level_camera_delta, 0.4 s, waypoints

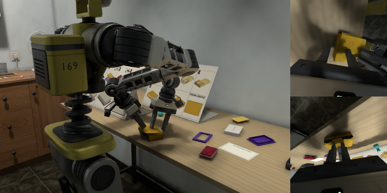R -17 399 984, 51 83 20, -37 1 93, 16. L 53 422 1013, -27 96 -11, -88 -29 -37, 49. Base. Camera 461, 0 27 96, 100 1 0

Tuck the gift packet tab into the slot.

R496500499500500502500 L500500500500500500500 B500500500
